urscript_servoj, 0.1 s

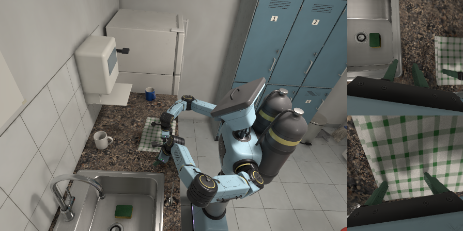R joints 78 41 -73 109 82 -101 65, 434 -176 25, 4 -1 -100, 0 -100 1, 96. L joints 118 28 -108 111 -94 67 -110, 473 60 116, 45 -12 -89, -26 -97 0, 38. Torso joints 230. Camera 453 773 1064, -5 -76 -65, -100 0 8
servoj([1.3657, 0.7140, -1.2671, 1.8959, 1.4337, -1.7662, 1.1382]) # right
rq_move(32) # right
servoj([2.0629, 0.4858, -1.8828, 1.9395, -1.6470, 1.1646, -1.9154]) # left
rq_move(166) # left
set_torso([0.230])

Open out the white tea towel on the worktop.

servoj([1.4510, 0.6991, -1.3023, 1.8582, 1.4565, -1.7555, 1.1081]) # right
rq_move(125) # right
servoj([2.0518, 0.4833, -1.8915, 1.9439, -1.6642, 1.1559, -1.9043]) # left
set_torso([0.238])
